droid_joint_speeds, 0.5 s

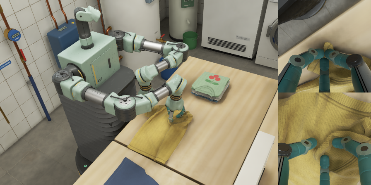R joints 88 3 -91 76 130 -109 127, 496 53 826, -11 2 -99, 93 -35 -11, 32, tips 0 -24 147, 21 12 146, -20 12 146. L joints 83 21 -88 129 -134 115 155, 341 46 817, 1 0 -100, 8 100 0, 3, tips 0 9 147, 7 -5 148, -9 -6 147. Torso joints 258. Base. Camera 1004 -841 1900, -47 59 -65, 82 56 -9

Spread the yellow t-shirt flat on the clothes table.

[-0.02, 0.00, 0.00, 0.00, -0.02, 0.01, -0.01, 0.78, 0.000, 0.000, 0.000, 0.000, 0.000, 0.000, 0.000, 0.000, 0.000, 0.00, 0.00, 0.00, 0.00, 0.00, 0.00, 0.00, 1.00, 0.000, 0.000, 0.000, 0.000, 0.000, 0.000, 0.000, 0.000, 0.000, 0.000, 0.000, 0.000, 0.000]
